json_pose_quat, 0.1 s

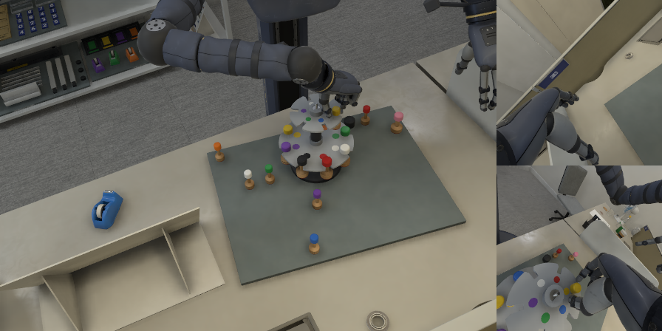R 466 -13 223, 1 1 -100, -38 93 1, 16, tips 15 25 124, 15 67 126, 7 45 64, -10 42 57, -22 41 51. L 570 250 302, 0 0 -100, -100 0 0, 96, tips 15 12 123, 21 -106 124, 4 -106 125, -13 -107 122, -28 -104 102. Camera 1249 -313 1045, -63 6 -77, 21 97 -10
{"right": {"position": [0.466, -0.013, 0.223], "rotation": [0.007, -0.193, 0.981, 0.005], "gripper": 0.016, "thumb": [0.015, 0.025, 0.124], "index": [0.015, 0.067, 0.126], "middle": [0.007, 0.045, 0.064], "ring": [-0.010, 0.042, 0.057], "little": [-0.022, 0.041, 0.051]}, "left": {"position": [0.570, 0.250, 0.302], "rotation": [0.000, 0.707, -0.707, 0.000], "gripper": 0.096, "thumb": [0.015, 0.012, 0.123], "index": [0.021, -0.106, 0.124], "middle": [0.004, -0.106, 0.125], "ring": [-0.013, -0.107, 0.122], "little": [-0.028, -0.104, 0.102]}}

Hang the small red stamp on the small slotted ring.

{"right": {"gripper": 0.018, "thumb": [0.015, 0.024, 0.124], "index": [0.015, 0.069, 0.126], "middle": [0.007, 0.044, 0.069], "ring": [-0.010, 0.041, 0.061], "little": [-0.022, 0.040, 0.056]}}
